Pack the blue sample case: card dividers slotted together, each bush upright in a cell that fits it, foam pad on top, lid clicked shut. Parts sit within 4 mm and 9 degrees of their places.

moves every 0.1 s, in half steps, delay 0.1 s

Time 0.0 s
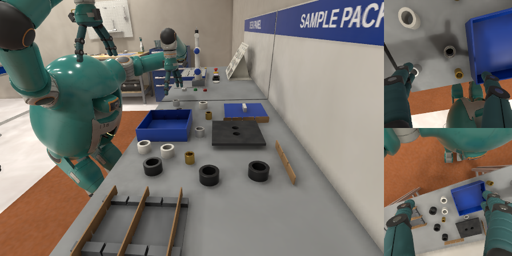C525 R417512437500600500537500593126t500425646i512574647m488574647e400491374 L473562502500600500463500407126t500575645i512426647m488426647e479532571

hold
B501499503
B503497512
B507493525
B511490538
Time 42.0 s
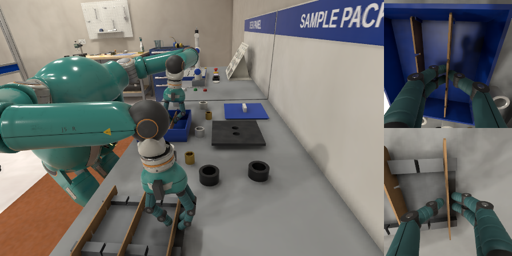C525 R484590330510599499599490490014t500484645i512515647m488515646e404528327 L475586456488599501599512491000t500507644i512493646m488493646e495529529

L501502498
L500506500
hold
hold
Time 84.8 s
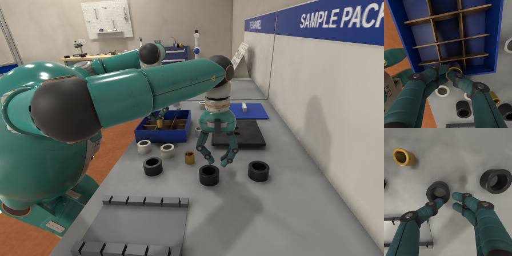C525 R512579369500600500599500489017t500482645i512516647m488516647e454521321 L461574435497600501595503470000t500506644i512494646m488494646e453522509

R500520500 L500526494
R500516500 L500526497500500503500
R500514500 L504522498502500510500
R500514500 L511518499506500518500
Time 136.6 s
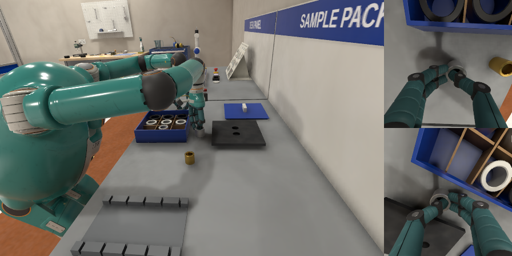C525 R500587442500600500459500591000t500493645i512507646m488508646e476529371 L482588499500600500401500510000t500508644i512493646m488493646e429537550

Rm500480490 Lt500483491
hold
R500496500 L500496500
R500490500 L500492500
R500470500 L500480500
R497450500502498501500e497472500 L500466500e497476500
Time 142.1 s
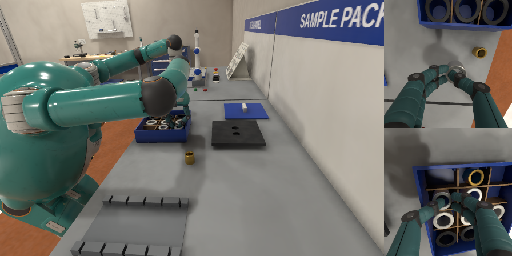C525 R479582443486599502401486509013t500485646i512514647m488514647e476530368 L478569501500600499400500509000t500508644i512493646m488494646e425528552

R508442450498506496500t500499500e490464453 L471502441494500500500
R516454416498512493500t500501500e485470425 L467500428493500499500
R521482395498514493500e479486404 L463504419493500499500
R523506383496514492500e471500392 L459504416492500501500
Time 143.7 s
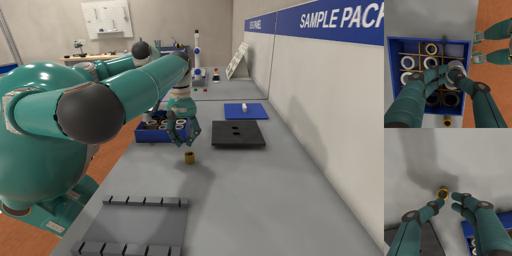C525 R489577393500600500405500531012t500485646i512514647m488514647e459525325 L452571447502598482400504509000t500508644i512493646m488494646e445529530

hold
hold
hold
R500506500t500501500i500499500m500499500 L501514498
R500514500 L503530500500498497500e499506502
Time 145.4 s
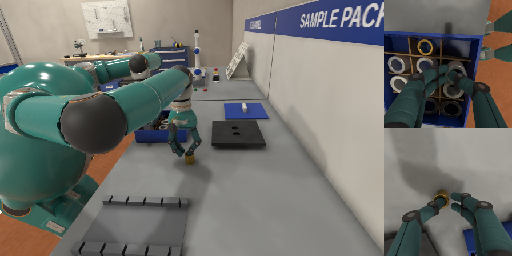C525 R489587393500600500405500531010t500486646i512513646m488513647e459529324 L451584446511599496401511509000t500508644i512493646m488494646e449531522

hold
R500502500 L500502497
hold
hold
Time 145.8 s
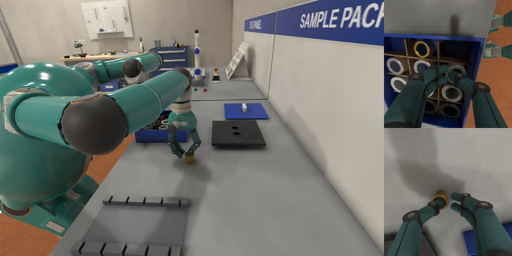C525 R488587393500600500405500531010t500486646i512513646m488513647e459529325 L451585445515599499402515509000t500508644i512493646m488494646e450531520

hold
Rt500505500i500495500m500495500 Lt500489494i500511495m500509496
Lt500499500i500501500m500501500
Rt500503500i500495500m500495500 Lt500501500i500499500m500499500
Rt500499500i500495500m500495500 Lt500502500i500497500m500497500
Rt500498500i500495500m500495500 Lt500503499i500496499m500496499
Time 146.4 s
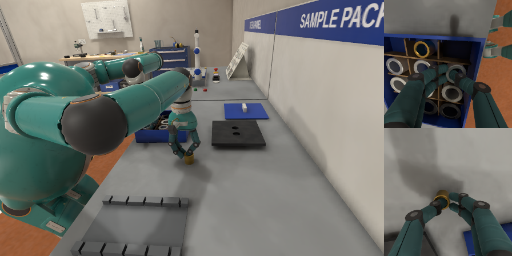C525 R488587393500600500405500531001t500490646i512508647m488508647e459529324 L451585445514599499401515509001t500510645i512492647m488492646e450531520

Rt500510496i500494497m500493497
Rt500520490i500488493m500488493 Li500498500m500498500
Rt500523487i500486491m500485491
Rt500521488i500485492
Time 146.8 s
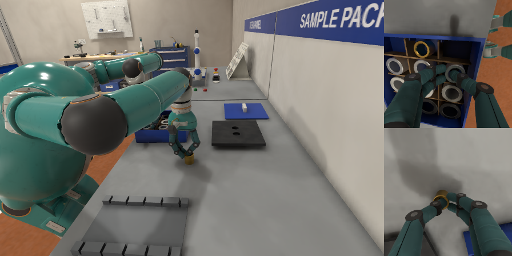C525 R488588393500600500405500531000t500492645i512505646m488505646e459529324 L451585445514599499401515509007t500513644i512488646m488489646e450531520

Rt500521488i500484492m500483491
Rt500522488 L500492500
L500476500
R500496500i500483491 L500458506502498501500i500499500m500499500
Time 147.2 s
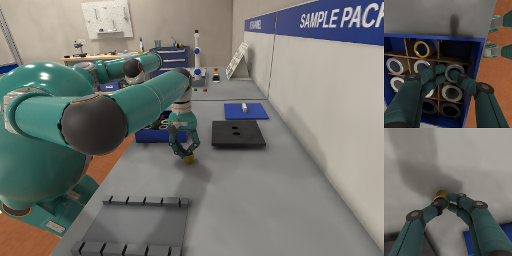C525 R488588393500600500405500531000t500493644i512505645m488505646e459529324 L451584445514599499401514509008t500513644i512488646m488488646e450530520

R500494500t500523487m500482490 L501442517t500501501
R500482500i500482491 L505448538500496503500t500502501i500498500m500498500
R498464499 L509468567499492504500
R498444509 L512488588499490507500e448494587
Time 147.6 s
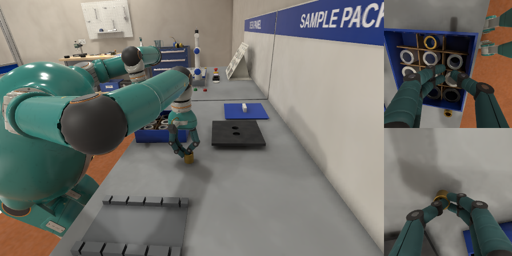C525 R488586393500600500405500531000t500493645i512506645m488505646e459529324 L452574450513599499401513507010t500514645i512487646m488487646e448525524

R495426525 L512502594499490507500
R487430552e522470542 L514508593499490507500
R477456580e535478564 L514512593501490508500
R470482600500498500500e544490581 L514512595501490508500
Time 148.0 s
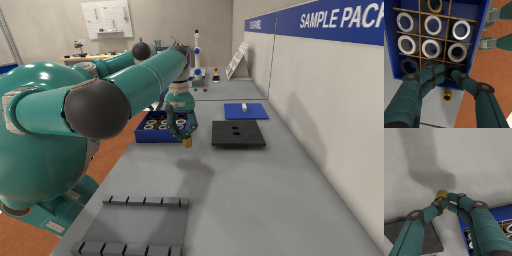C525 R487572399500600500405500531000t500493645i512505646m488505646e461523329 L454573469509600499400509500011t500514645i512486646m488486646e436525542

R468500606e543498589 L514512595501490508500
R471504603e536498588 L513508587500492506500
R473504595502500501500e529500584 L510508571500492506500
R478502576e520502569 L509508555502494504500
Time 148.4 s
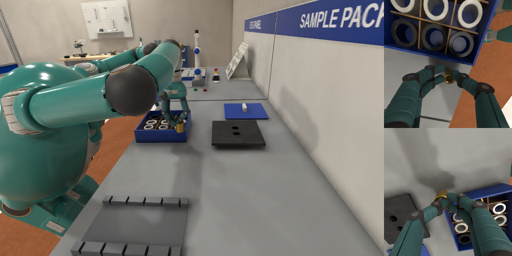C525 R481571421500600500405500530000t500493645i512505646m488505646e470522347 L457576489503600499400503493011t500514645i512486646m488486646e422527555

R485502552e511498549 L505506538502496504500
R491502529 L503504521
hold
hold
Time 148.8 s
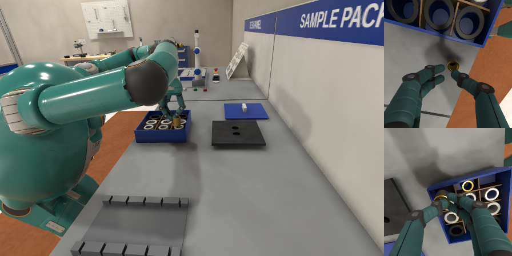C525 R477571433499600500405499530000t500493645i512505646m488505646e473522359 L458577498500600500401500490011t500514645i512486646m488486646e416527559

hold
L500500500
hold
hold
R499514502 L500508500t500499500i500501500
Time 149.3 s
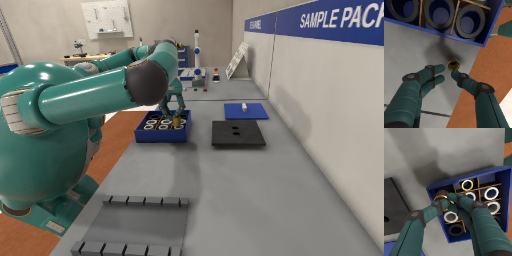C525 R477571433499600501405499530000t500493645i512505646m488505646e473522359 L458577498500600500401500490011t500514645i512486646m488486646e416527559

R500526503502498501500 L500516500t500495498i500503499m500503499
R500530497 L501522498t500499500i500501500m500501500
R499526492 L501522498t500496498i500503499m500503499
R499526492 L501520498t500503501i500499501m500498501
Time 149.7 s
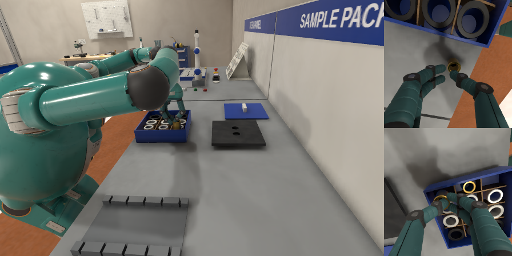C525 R477577433499600501404498529000t500493645i512505646m488505646e474525358 L458581498500600500401500490007t500512644i512488646m488488646e416529559

R500524497 L500518500i500499501m500499501
R506522500503500505500 L500516500t500503502
R508518499505500510500 L500514500t500501501
R510516498507502511500 L500514500
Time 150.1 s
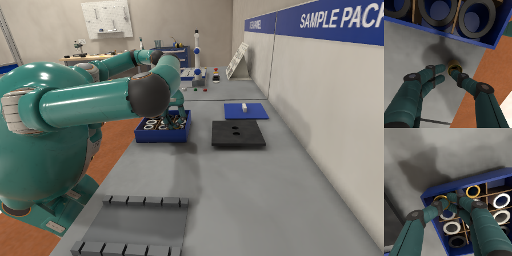C525 R478582432496600503404496529000t500493645i512505646m488505646e474528357 L458584498500600500401500490011t500514645i512487647m488487647e416530559

R507514498508500509500 L500514500
R506510500506500508500 L500514500
R504506501 L500510500
R502502501502500501500 L500506500
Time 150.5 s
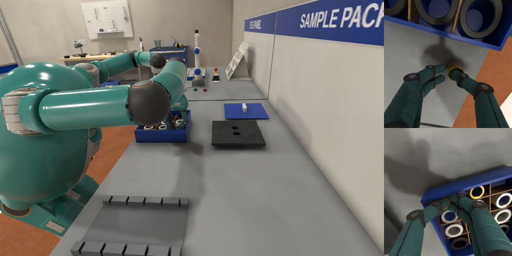C525 R479584432490599508405488529000t500493645i512505646m488505646e474532354 L459587498500600500401500490011t500514646i512487647m488487647e416532559

hold
R500500500
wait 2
Rt500512494i500491496m500490496 Lt500495500i500505500m500505500
Rt500499500i500499500m500499500
Rt500499500i500501500m500501500 Lt500499500i500506500m500505500
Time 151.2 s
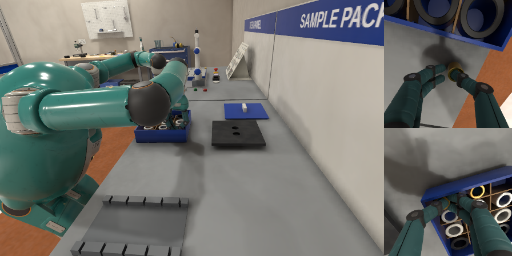C525 R479584432489599508405488529000t500492645i512506646m488505646e474532354 L458588498500600500401500490006t500512646i512489647m488489647e416532559

Rt500498500i500503500m500503500 Lt500502500i500506500m500505500
Lt500498500i500501500m500501500
Rt500500499 Lt500490496i500505497m500505497
Rm500502500 Lt500482492i500511494m500510494
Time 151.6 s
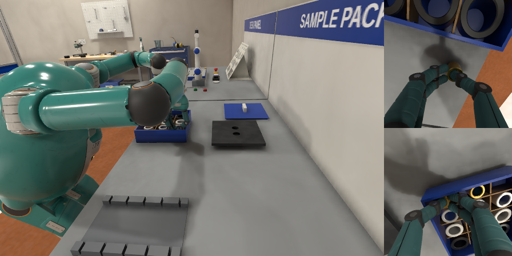C525 R479584432489599508405488529002t500489645i512509646m488508646e474532354 L459588498500600500401500490000t500511646i512493647m488493647e416532559

Li500512494m500511495
Lt500484491i500513493m500512494
Lt500484491i500514493m500513494
R500492500m500499500 Lt500483491
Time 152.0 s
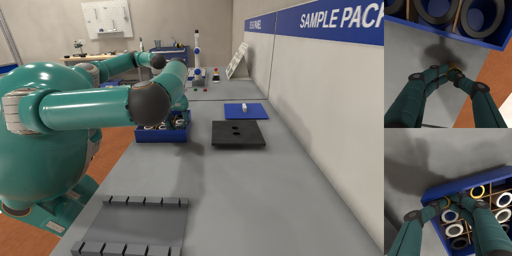C525 R479584432489599508405488529003t500489645i512509646m488509646e474532354 L459588498500600500401500490000t500507645i512494646m488494646e416532559

R500474500 Li500515493m500514494
R505456497499506502500 L500498500t500482490m500514493
R513442488497514500500m500501500e494462495 L500494500m500515493
R525444474496530499500t500499500i500501500m500502500 L500480500t500481490i500516492
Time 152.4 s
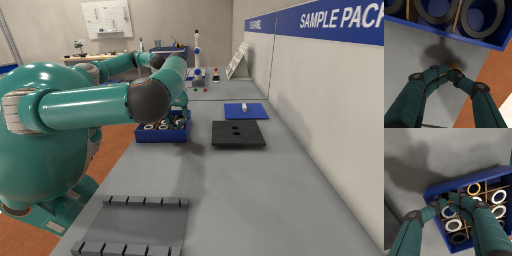C525 R480578432489599508406487532002t500489645i512509646m488508646e473527354 L458588498500600500401500490000t500507645i512494646m488494646e416532559

R538460458493548499500t500499501 L501458498
R547480448490558499500t500499501i500502501m500502501 L500438484t500480489m500515492
R551494446491562498500e494494482 L495422462t500479488i500517491m500517492e526466478
R551500446491560498500t500499500e489490470 L490432431t500477487i500519490m500518491e549466463
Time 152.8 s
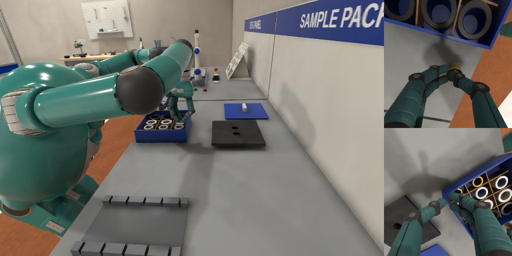C525 R488570423492600505423491564005t500488645i512510646m488511646e471523348 L458577495500600500401500490000t500507645i512494646m488494646e419527557

R548500446493560496500e487488468 L486460402500498500500
R548498446494562495500e488490471 L483486384m500518490
R548502449494562495500e488496477 L482500378
R546500452495556496500e489494483 L485504378
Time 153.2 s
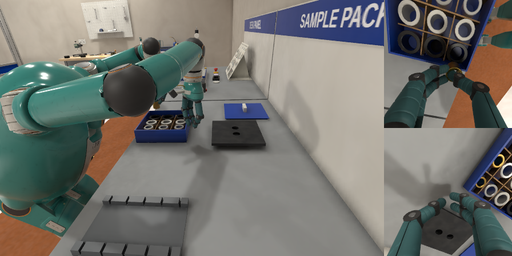C525 R497570412496600503455496589007t500488645i512511647m488511647e469522343 L456570477500600500401500489000t500507645i512495646m488494646e431524547

R539500457495548496500 L485506378498500499500
R530500468497538497500 L484504382
R521498478497526497500 L486500389
R513500488498514499500 L489502407500498500500
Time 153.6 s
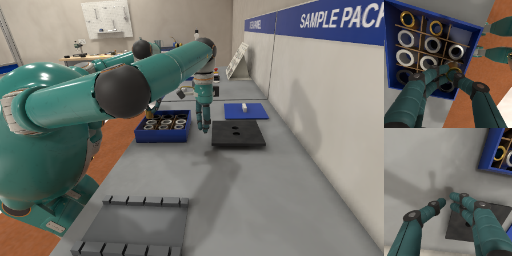C525 R506570403499600501492499600007t500487645i512511647m488511647e467521340 L452571448501600500401501489000t500507645i512495646m488494646e450523519

L493502437
R500500500 L497502466
L498502487
L500500497
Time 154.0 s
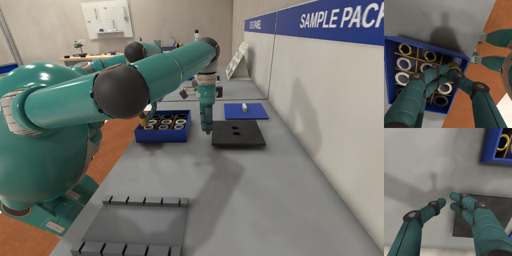C525 R508570401500600500496500600007t500487645i512511647m488511647e467521340 L450572436501600501401501488000t500507645i512495646m488494646e453523510

hold
hold
hold
L502512501
L502526501499500502500
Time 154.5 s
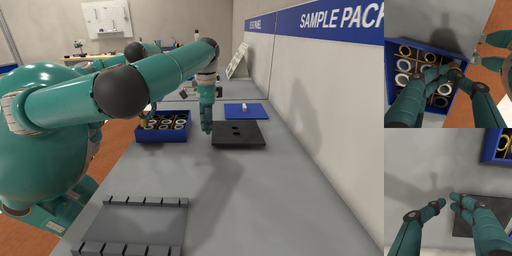C525 R508570402500600500496500600007t500487645i512511647m488511647e467521340 L451572436501600500401501488000t500507645i512495646m488494646e453523510

L501530496
L499526492e502506494
L498526493e503508497
L500524497500500497500
